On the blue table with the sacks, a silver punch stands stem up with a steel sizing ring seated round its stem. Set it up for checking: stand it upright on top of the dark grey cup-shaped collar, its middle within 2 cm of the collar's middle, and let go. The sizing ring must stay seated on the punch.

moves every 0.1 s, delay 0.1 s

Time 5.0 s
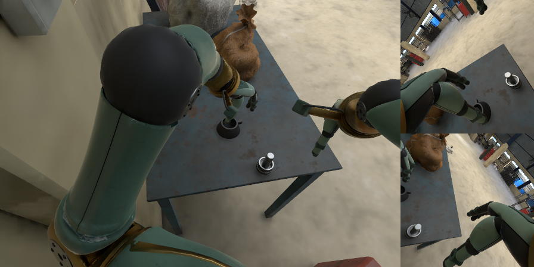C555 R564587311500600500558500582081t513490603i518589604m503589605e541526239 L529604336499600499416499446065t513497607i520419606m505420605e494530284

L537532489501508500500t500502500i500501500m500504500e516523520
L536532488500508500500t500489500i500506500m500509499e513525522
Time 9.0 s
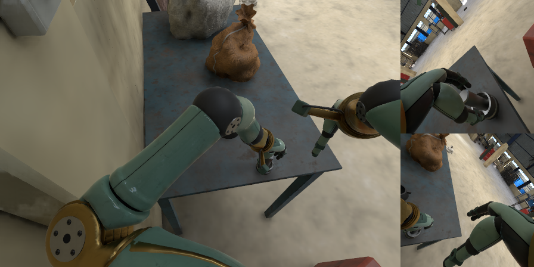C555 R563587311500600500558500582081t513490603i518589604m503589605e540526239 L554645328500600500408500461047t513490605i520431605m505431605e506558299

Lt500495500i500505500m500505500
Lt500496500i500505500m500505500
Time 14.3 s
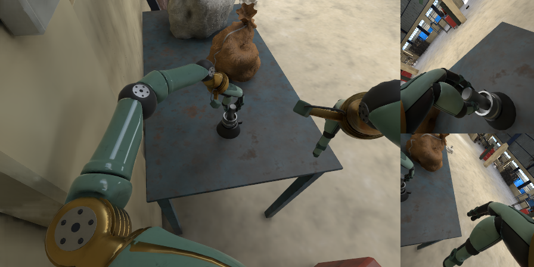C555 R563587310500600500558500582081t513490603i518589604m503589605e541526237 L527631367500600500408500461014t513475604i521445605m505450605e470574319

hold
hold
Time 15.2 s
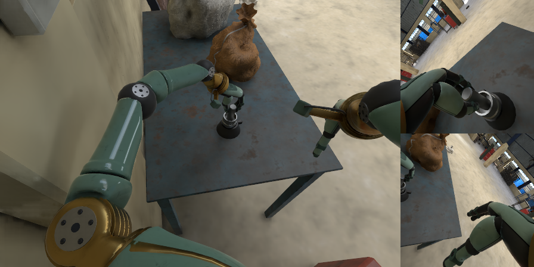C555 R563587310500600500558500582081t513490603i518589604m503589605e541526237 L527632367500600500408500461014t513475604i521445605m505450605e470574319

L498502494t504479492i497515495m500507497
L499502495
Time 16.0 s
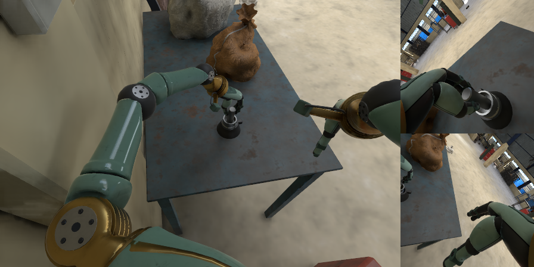C555 R564587310500600500558500582081t513490603i518589604m503589605e541526238 L527633366500600500408500461015t513475604i520446605m505450604e470575319

hold
hold
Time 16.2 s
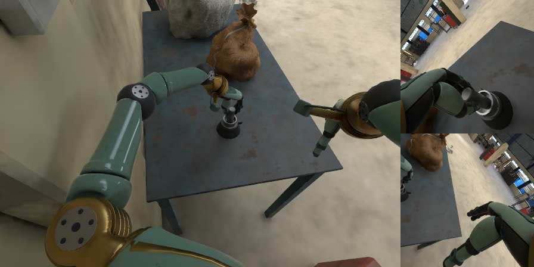C555 R564587310500600500558500582081t513490603i518589604m503589605e541526237 L527633366500600500408500461015t514475604i520445605m505450604e470574319

L500499496t501489497i499508498m500503499
Lt499500500i500501500m500501500
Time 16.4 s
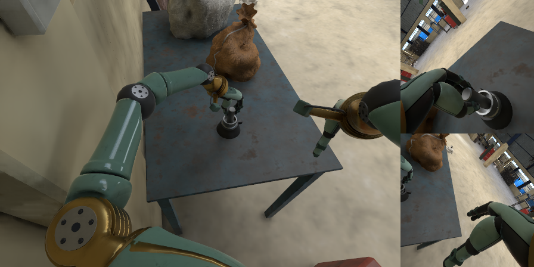C555 R564587310500600500558500582081t513490603i518589604m503589605e541526237 L527633366500600500408500461015t514475604i520445605m505450604e470575319

Lt500501500i500498500m500498500
Lt500502500i500497500m500497500
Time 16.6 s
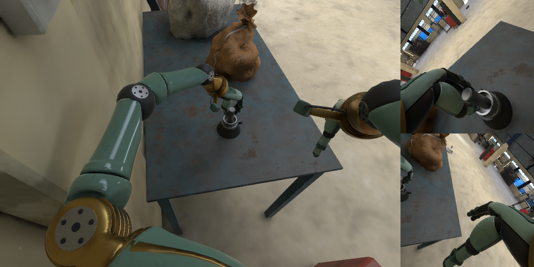C555 R564587310500600500558500582081t513490603i518589604m503589605e541526238 L527633366500600500408500461017t513477605i520445606m505450605e470575319

Lt501503500i500496500m500496500
Lt500505499i500495500m500493500
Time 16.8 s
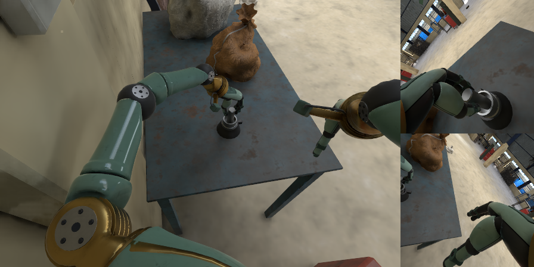C555 R564587310500600500558500582081t513490603i518589604m503589605e541526238 L527633366500600500408500461020t513478605i520443606m505448605e470575319

Li500497500m500493501
Lt499502500
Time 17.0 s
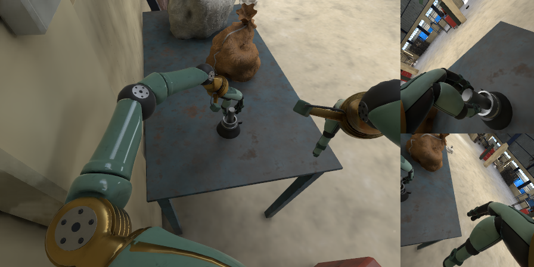C555 R564587310500600500558500582081t513490603i518589604m503589605e541526238 L527633366500600500408500461026t513481604i520440606m505444605e470575319

Lm501497500
hold
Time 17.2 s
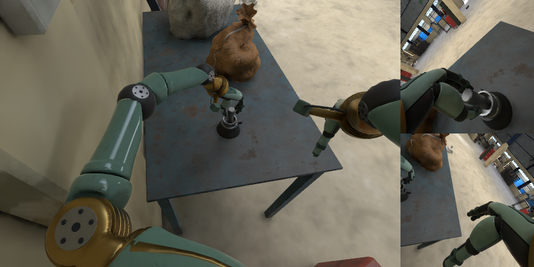C555 R564587310500600500558500582081t513490603i518589604m503589605e541526238 L527633366500600500408500461030t513482605i520440606m505440605e470575319

Lt500504500i500496500m501495500
L500497497
L500492497t500507500i500493500m500493500
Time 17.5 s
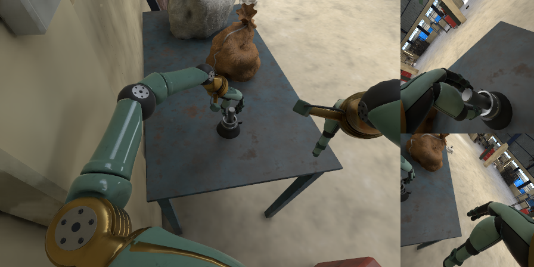C555 R564587310500600500558500582081t513490603i518589604m503589605e541526238 L527633366500600500408500461033t513484605i520438606m506438605e470574319

L499486497t500511500i500489500m500489500
L498478497t500506500i500494500m500494500
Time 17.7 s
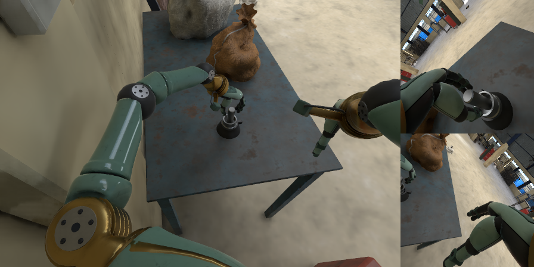C555 R564587310500600500558500582081t513490603i518589604m503589605e541526238 L527631366500600500408500461041t513488605i520434606m506434605e469573319

L496468496t500511500i500489500m500489500
L493462494t500505500i500496500m500495500
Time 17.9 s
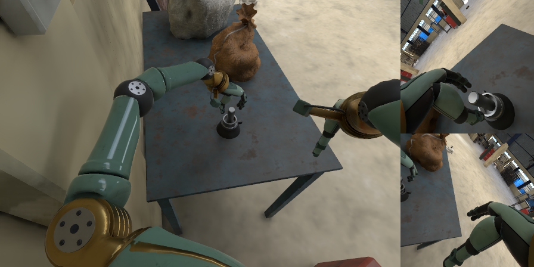C555 R564587310500600500558500582081t513490603i518589604m503589605e541526238 L526626366500600500408500461052t512493605i520428606m506429605e468569319

L489460492t500512500i500489500m500488500
L488466491t500506500i500494500m500494500
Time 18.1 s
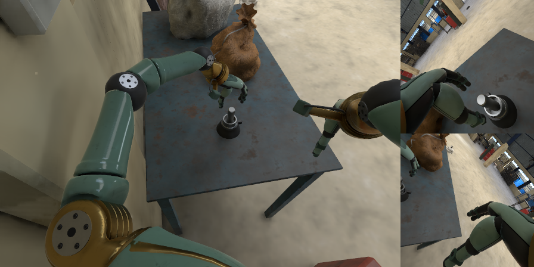C555 R564587310500600500558500582081t513490603i518589604m503589605e541526238 L525617366500600500408500461062t512498605i520423606m506423605e464564318

L489477492t500511498i499491499m500488500
L493488494i500493498
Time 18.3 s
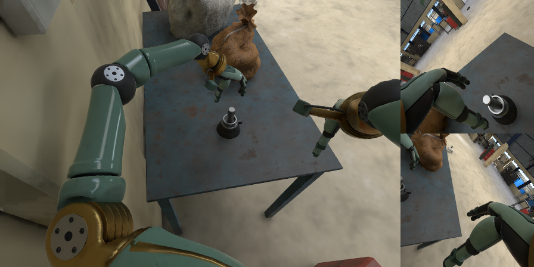C555 R564587310500600500558500582081t513490603i518589604m503589605e541526238 L522610364500600500408500461073t512504605i520417606m506418606e461561318

hold
hold
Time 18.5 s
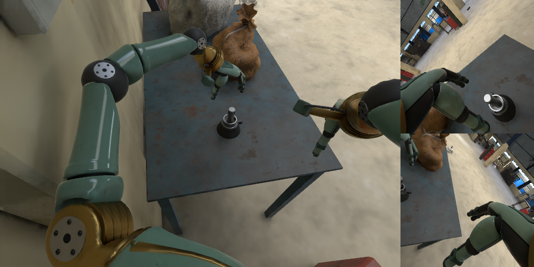C555 R564587311500600500558500582081t513490603i518589604m503589605e542526238 L521608364500600500408500461080t512509603i520413605m506411606e461560318

L500500498
Li500497499
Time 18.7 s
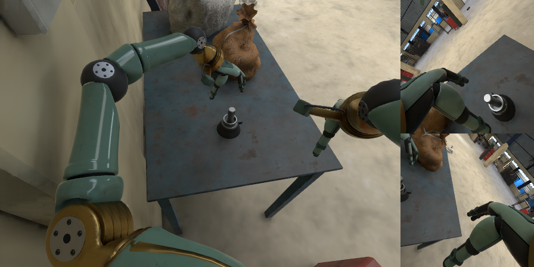C555 R564587310500600500558500582081t513490603i518589604m503589605e541526238 L521608364500600500408500461080t512510603i520414605m506410606e461560317

hold
hold
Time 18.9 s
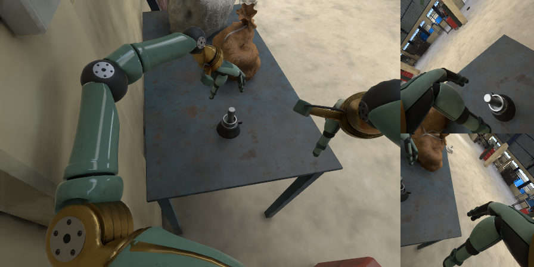C555 R564587310500600500558500582081t513490603i518589604m503589605e541526238 L521608364500600500408500461080t512510603i520413605m506410606e460560317

hold
hold
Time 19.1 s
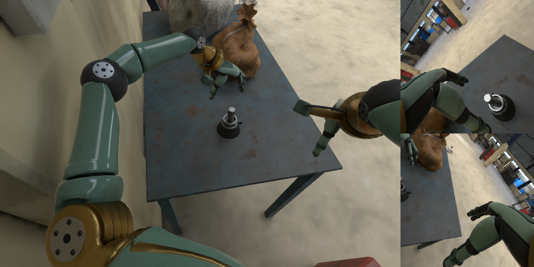C555 R564587310500600500558500582081t513490603i518589604m503589605e541526238 L521608364500600500408500461080t512510603i520412605m506410606e461560317

hold
hold
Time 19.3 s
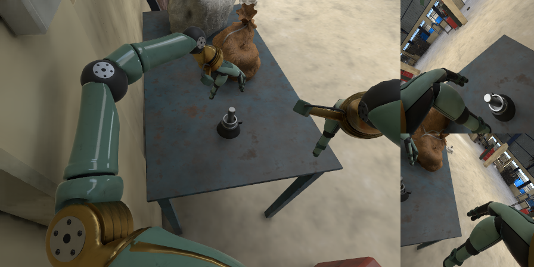C555 R564587310500600500558500582081t513490603i518589604m503589605e541526238 L521608364500600500408500461080t512510603i520412605m506410606e461560317

hold
hold
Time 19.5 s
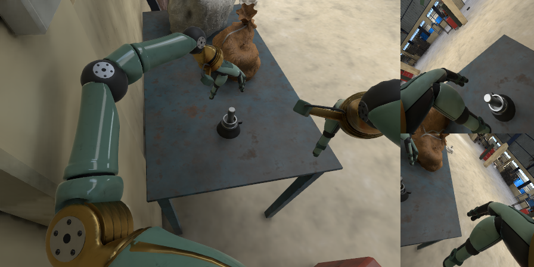C555 R564587310500600500558500582081t513490603i518589604m503589605e541526238 L521608364500600500408500461080t512510603i520412605m506410606e461560317

hold
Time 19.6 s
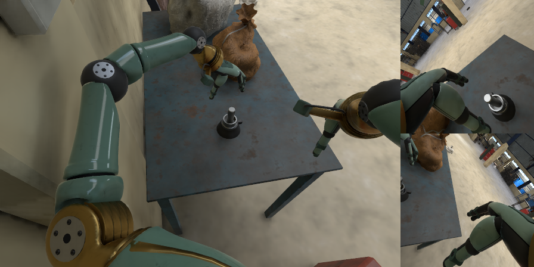C555 R564587310500600500558500582081t513490603i518589604m503589605e541526238 L521608364500600500408500461080t512510603i520412605m506410606e461560317

hold
hold
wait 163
done
